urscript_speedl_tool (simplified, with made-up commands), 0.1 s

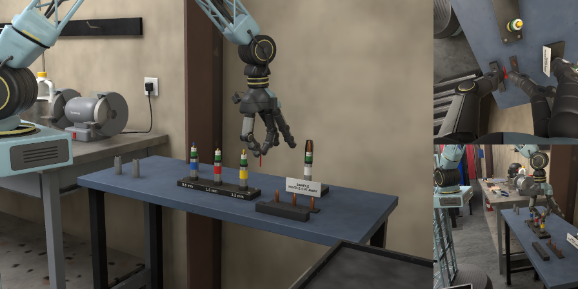R 127 279 1283, 7 100 5, 77 -8 64, 2, tips 0 -14 176, 30 95 176, 0 12 178, -30 102 174. Camera 449, 0 20 98, 100 0 0

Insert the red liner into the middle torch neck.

speedl(in_tool([0.215, 0.000, -0.069, 0.00, 0.00, 0.00]), a=5)
rq_move(255)
set_thumb([0.000, 0.000, 0.000])
set_index([0.000, 0.000, 0.000])
set_middle([0.000, 0.000, 0.000])
set_ring([0.000, 0.000, 0.000])
